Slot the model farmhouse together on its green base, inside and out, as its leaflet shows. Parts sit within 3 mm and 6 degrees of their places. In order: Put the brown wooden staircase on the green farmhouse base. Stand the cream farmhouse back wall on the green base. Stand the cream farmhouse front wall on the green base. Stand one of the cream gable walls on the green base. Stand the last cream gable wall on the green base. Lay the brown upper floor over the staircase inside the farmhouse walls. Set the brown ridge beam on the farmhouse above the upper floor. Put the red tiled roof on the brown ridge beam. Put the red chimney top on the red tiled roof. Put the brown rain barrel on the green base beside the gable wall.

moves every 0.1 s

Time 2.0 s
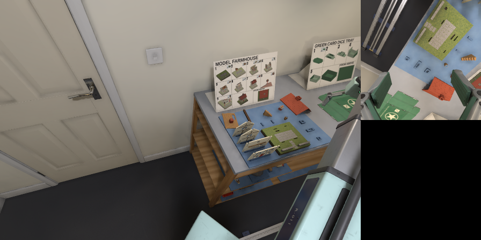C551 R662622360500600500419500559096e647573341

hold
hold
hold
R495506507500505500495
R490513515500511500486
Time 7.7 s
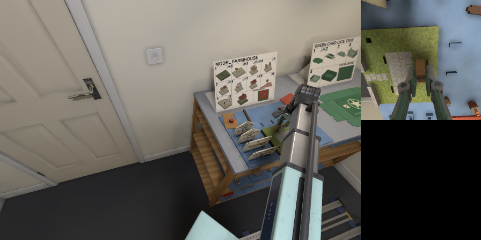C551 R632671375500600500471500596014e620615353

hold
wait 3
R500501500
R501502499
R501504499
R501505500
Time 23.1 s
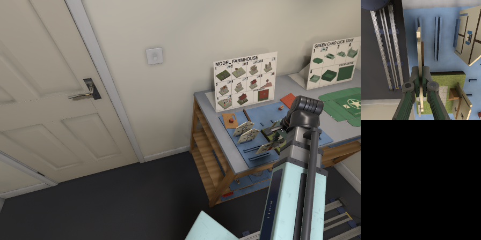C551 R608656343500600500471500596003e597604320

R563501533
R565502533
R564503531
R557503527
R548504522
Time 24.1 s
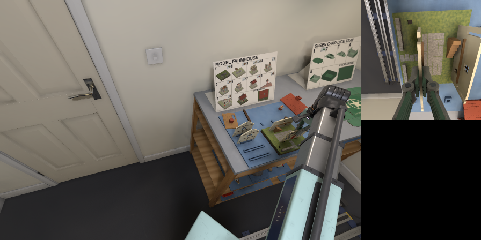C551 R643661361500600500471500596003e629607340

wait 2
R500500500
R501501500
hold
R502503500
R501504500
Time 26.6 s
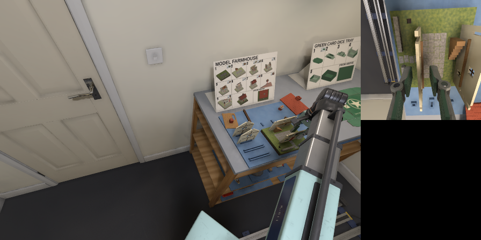C551 R644664361500600500471500596030e630610340

R500498500
R500490500
R500481500
R498471500
R492467500
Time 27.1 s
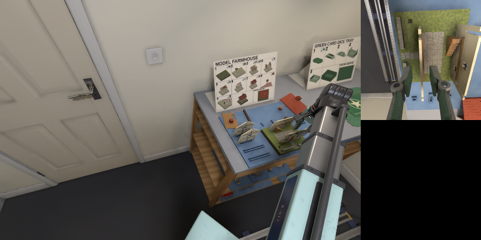C551 R644657360500600500471500596030e629605340

R480472500
R465481500500500500503
R449488501
R438490502
R431491503500501500500
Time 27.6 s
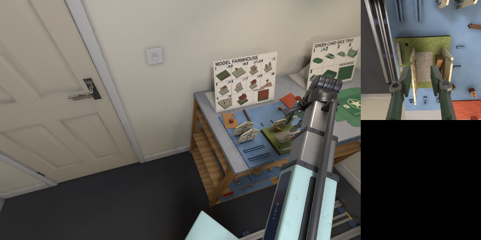C551 R625649361501600500471500596033e615598339

R428492503500501500494
R427492502
R430492502500500500494
R439493502
R450495502
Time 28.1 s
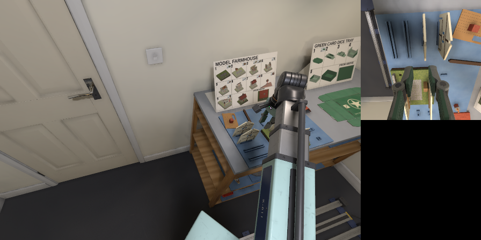C551 R595646362502600500472500596027e589595339

R465500502
R478504501
R489506501
R496505500
R499503500
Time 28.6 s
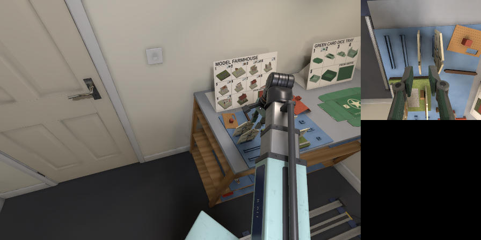C551 R587647362501600500472500596027e580596339

hold
hold
R500502500
R500508498
R499516496
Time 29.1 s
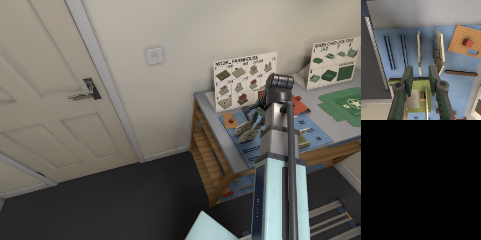C551 R587649362501600500472500596027e580597338

R499523496
R499527497
R499525499
R499521499
R499514499
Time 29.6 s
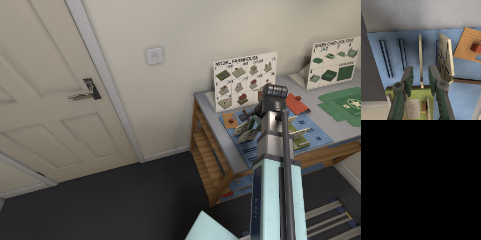C551 R587659361501600500472500596027e580605337

R499509499500499500483
hold
hold
hold
hold
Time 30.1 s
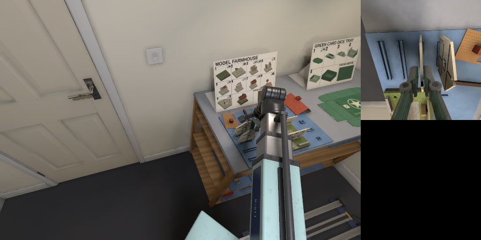C551 R587661361501600500471500596009e580607337

hold
R500500500500501500491
hold
hold
hold
R500499500
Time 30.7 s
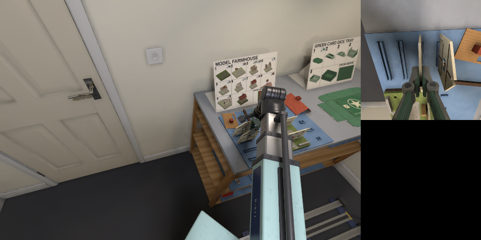C551 R587661361501600500472500596003e580607337

R500491499
R500480499499499500500
R503465500500498500500
R509453501499494500500
R521446505500486500500
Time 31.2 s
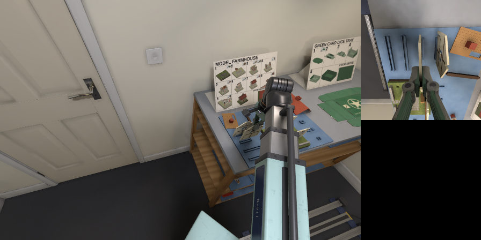C551 R588648361501600500467500595003e581599337

R534446508500477500500
R547456511500469500500
R557468512499464500500
R562480513499460500500
R563487514500459500500
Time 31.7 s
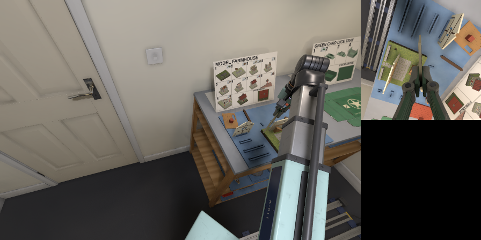C551 R610632366500600500427500568003e598583343

R562492514500459499500
R561494514501459499500
R561496513500459499500
R561496512500459500500
R561495511500460499500
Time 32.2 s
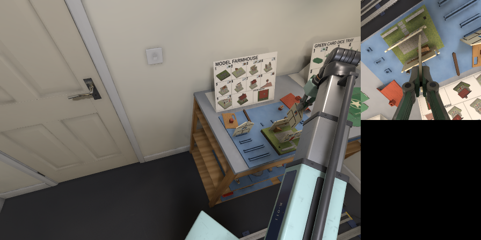C551 R636630371500600500401500513003e622580350

R558495510500462499500
R549498509500468499500
R538504507500475500500
R523510505500484500500
R512514502
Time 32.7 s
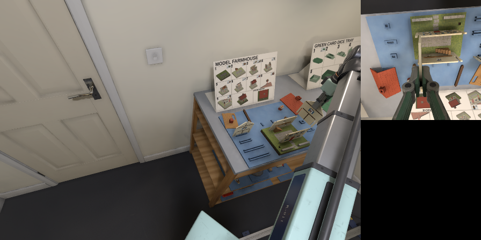C551 R654631375500600501404500473003e640580355

R503512501500497499500
R500508500
hold
R500501500
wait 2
R500501500
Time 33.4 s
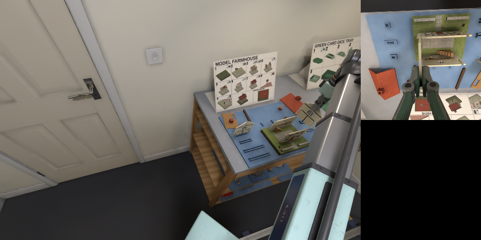C551 R655634375500600501404501472003e641583355

R500501499500500501500
R500503499
R500504499
R500506500
R500507500
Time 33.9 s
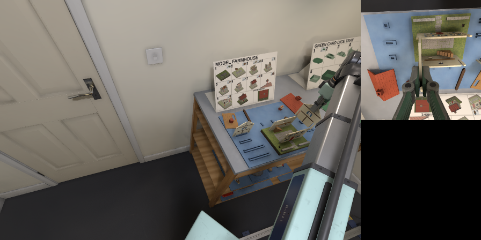C551 R655635374500600501404500472003e641584354

R500507500
R500507500
R500506500
R500506500
R500506500
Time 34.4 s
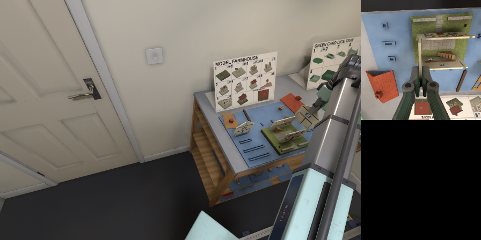C551 R655638374500600501404500472003e641587354

R500507500
R500507500
R500507499501499500500
R500506499
R500507499
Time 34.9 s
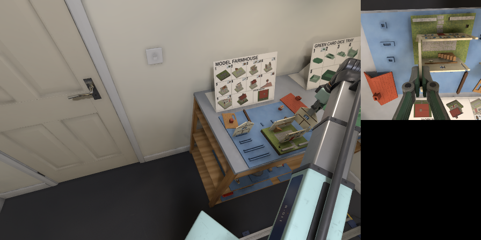C551 R655641374500600501404500471003e641589354

R500507500
R500507500
R500507500
R500507500
R500507500
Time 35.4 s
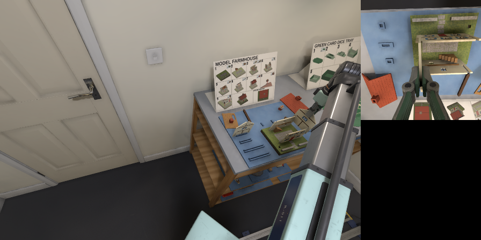C551 R655645374499600501404500471003e641592354

R500506500
R499506500
R499506500
R499507500
R500507500
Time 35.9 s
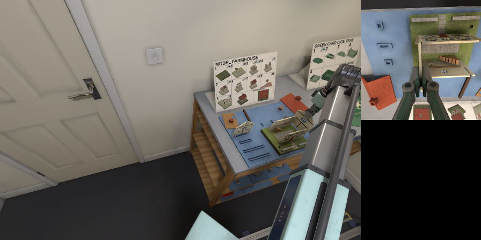C551 R654647374500600501404500471003e641594354

R500507500
R501507500
R500507500
R500507500
R499507500
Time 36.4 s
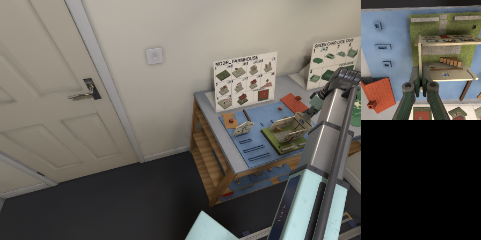C551 R654651374499600501404500471003e641597354

R500507500
R500507501
R500506501
R500506500
R500506500
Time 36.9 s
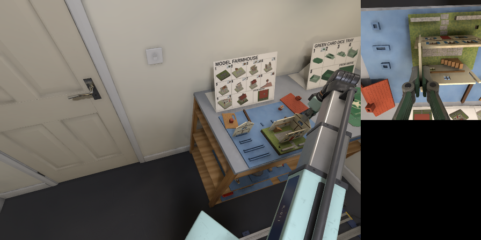C551 R654653374500600501404500471003e641600354

R500506500
R500506500
R500507500
R500507500
R500506500
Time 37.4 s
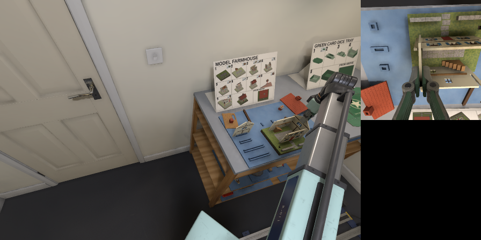C551 R654656375500600501404500471003e641602354

R500500500
hold
hold
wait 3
R500500500500500500524
hold
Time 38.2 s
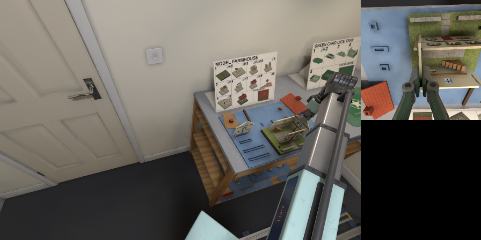C551 R654656374500600501404500471003e641602354

hold
hold
hold
R500493500
R499484499
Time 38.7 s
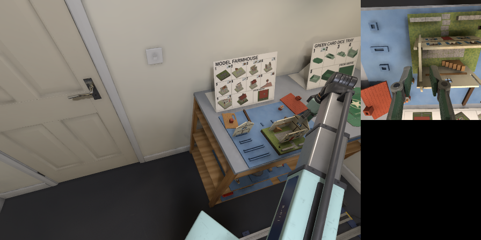C551 R654655374500600501404500471030e640602354

R498473499
R498467499500501500500
R492470500500506500500
R483480500499512500503
R468491501499521500503
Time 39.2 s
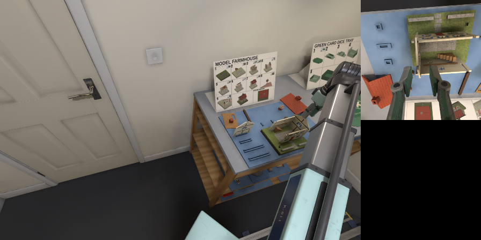C551 R652644374500600501403500477031e638592353

R455498502500529501497
R444502502500535501500
R438502501500539501500
R435502499500541500500
R435501498500542500500
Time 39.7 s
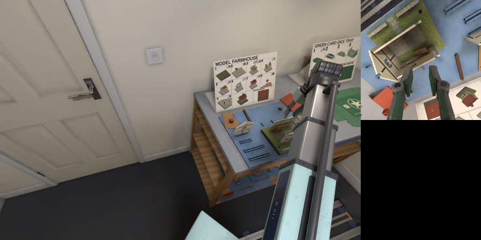C551 R632644375500600501402499521028e618592353

R434501497500543501500
R433501497500543501500
R433502498500542501503
R435502500500542501500
R442502501500539501500
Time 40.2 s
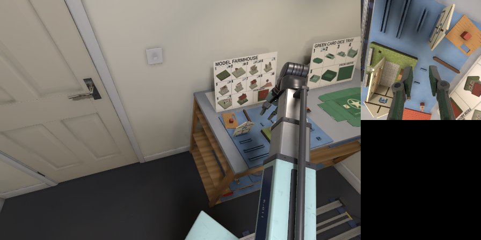C551 R600644374500600501439500579030e592593350

R450502501500534501496
R463504499500525501500
R475506499500516501500
R487507499500509501500
R495507499
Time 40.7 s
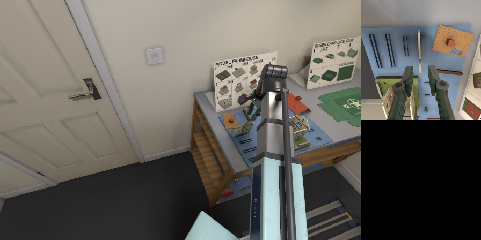C551 R584646374500600501471499596026e579595349

R499505499
R500503500500500500500
R500501500
hold
hold
R500508498500499499500
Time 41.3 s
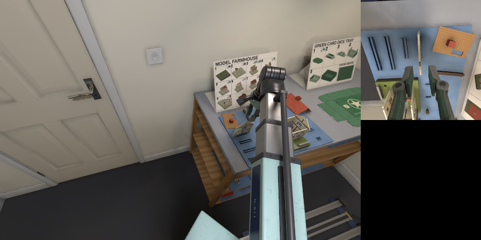C551 R584648373500600501472499596026e579596349

R499518497
R499527497499499499500
R499530498
R499526500
R499520500
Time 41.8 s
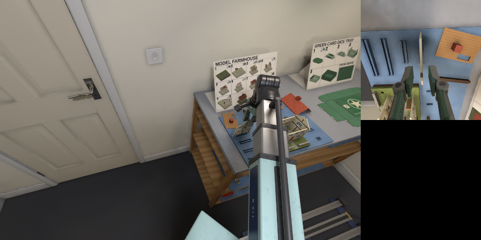C551 R584658373501600500471500596026e578604348

R500513500
R500508500500500500483
hold
R500501500
hold
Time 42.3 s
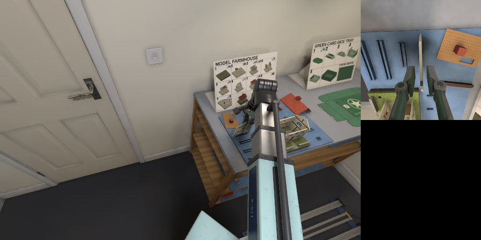C551 R584661373501600500471501596011e578607349

hold
hold
R500500500500500500492
hold
hold
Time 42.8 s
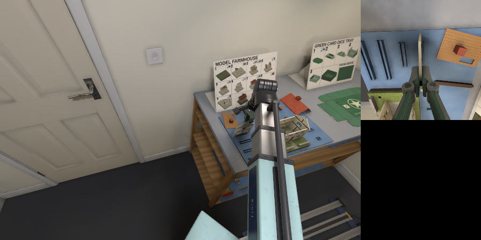C551 R584661373501600500471500596003e578607348

hold
R500498500
R501490500
R502480499500502500500
R508473498500508500500
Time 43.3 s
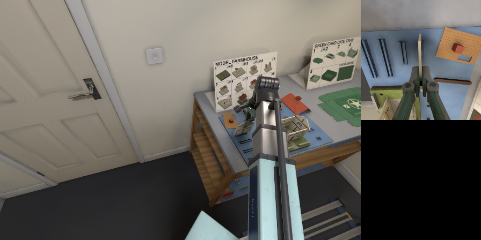C551 R584657373501600500472500596003e578605348

R515470496500516500500
R524472496500526500500
R532474495501534500500
R537477495501540500500
R540477494501542500500
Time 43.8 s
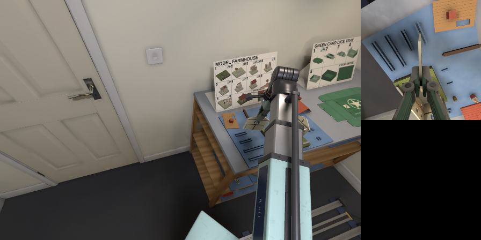C551 R596646371501600501516499599003e587595347

R540477494500542500500
R540477494500542500500
R540477495500542500500
R539477495500543500500
R538477495500542500500
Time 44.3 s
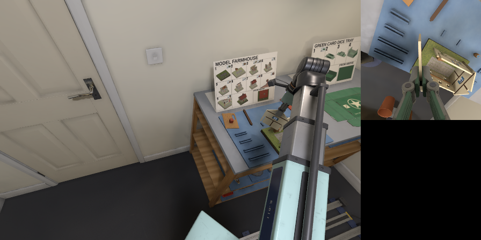C551 R614635368500600501572499569003e602586346

R537479495500541500500
R532484495500535500500
R526492496500528500500
R517503497500518499500
R510510498500511499500
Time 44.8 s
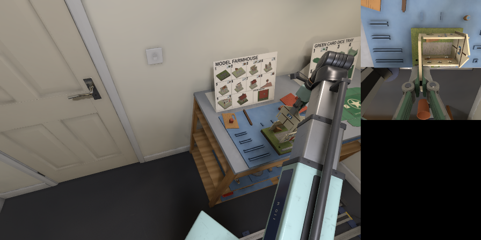C551 R625631366501600501595499531003e613581345

R504512499
R501509500
hold
R500502500
hold
hold
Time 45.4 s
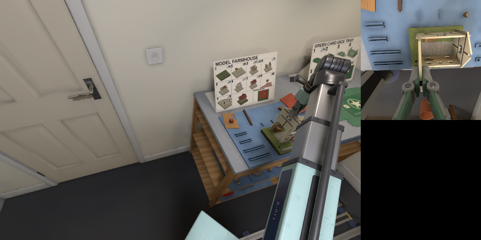C551 R626634366501600500596499529003e614584344

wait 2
R500500500499500501500
R500500499
R500502499
R500505499
R500507499
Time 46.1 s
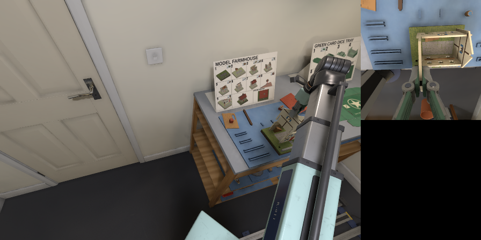C551 R626635366500600500596500529003e614585345

R500507500
R500507500
R500507500
R500508500
R500507499
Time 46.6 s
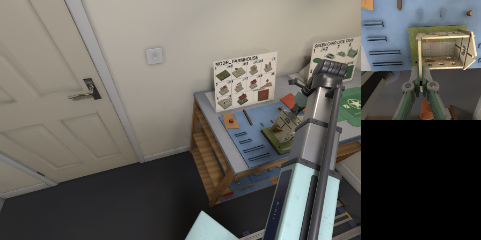C551 R626638365500600500596500529003e614587344

R500507499
R500506500
R500506500
R500506501
R500507501
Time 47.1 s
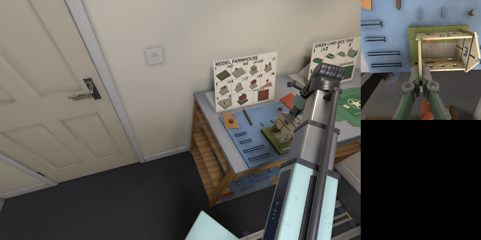C551 R626641365500600500596500529003e614590344

R500507501
R500507500
R500507499
R500507499
R500507499
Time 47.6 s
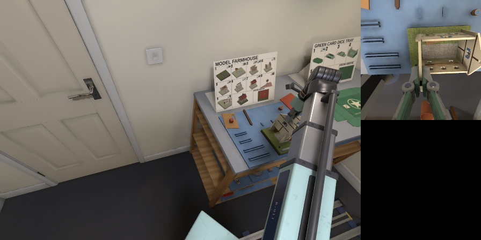C551 R626644365500600500596500529003e614593344

R500506500
R500506500
R500507501
R500507500
R499507500
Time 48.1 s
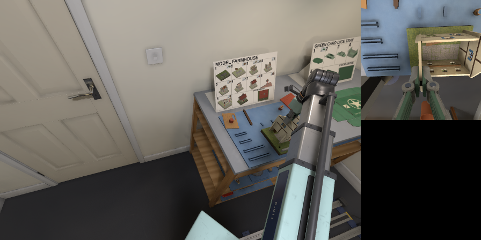C551 R626647365500600500596500529003e614595344

R499507499
R500507499
R500507499
R500506500
R500506500
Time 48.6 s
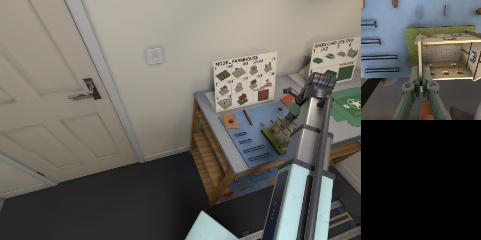C551 R626650365500600500596500529003e614598344

R500506500
R499507500
R499507500
R499507500
R499507500
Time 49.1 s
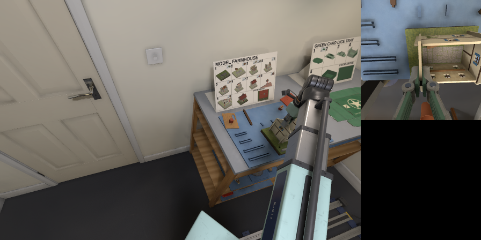C551 R626653365500600500596500529003e614600344

R500507500
R500507500
R500507500
R500507500
R500506500
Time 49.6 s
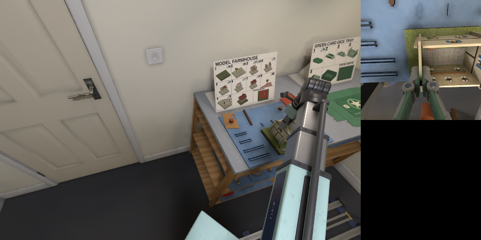C551 R626656365500600500596500529003e614603344

R500504500
R500500500
hold
hold
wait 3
R500500500500500500524
